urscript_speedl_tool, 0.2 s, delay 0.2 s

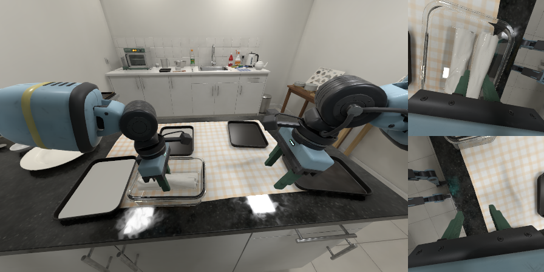R 185 283 236, -21 97 10, 0 -10 99, 58. L -110 345 253, 12 99 -1, 6 -2 -100, 29. Base. Head 0 35. Camera 415, 0 57 82, 100 0 0

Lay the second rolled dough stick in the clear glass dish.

speedl(in_tool([0.000, 0.000, 0.000, 0.00, 0.00, 0.00]), a=5) # right
rq_move(120) # right
speedl(in_tool([-0.001, 0.002, 0.003, 0.00, 0.00, 0.00]), a=5) # left
rq_move(194) # left
set_base([0.000, 0.000, 0.00])
set_head([0.00, 0.00])
